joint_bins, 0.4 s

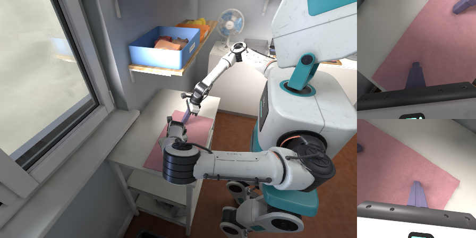R joints 95 47 -120 108 -113 46 46, 516 -186 799, 36 18 -91, 43 -90 0, 0. L joints 98 23 -122 97 -98 43 34, 510 43 799, 25 -24 -94, -70 -71 -1, 0. Torso joints 331. Base. Camera 254 578 1545, 27 -70 -66, -94 -34 -2

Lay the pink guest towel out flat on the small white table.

127 124 130 118 135 126 119 0 125 126 131 116 136 129 115 1 128 128 128 128
